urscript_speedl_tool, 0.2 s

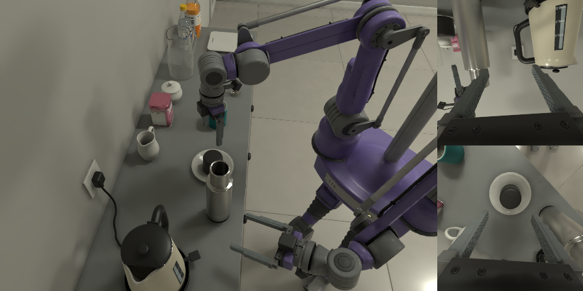R -5 737 648, 1 100 0, 47 0 -88, 80. L 76 746 326, -86 24 45, -46 0 -89, 80. Camera 936, 2 78 63, 100 -2 0

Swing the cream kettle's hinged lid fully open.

speedl(in_tool([-0.004, -0.001, -0.093, 0.00, 0.00, 0.27]), a=5) # right
rq_move(0) # right
speedl(in_tool([-0.053, 0.112, 0.009, 0.05, -0.11, -0.01]), a=5) # left
rq_move(80) # left
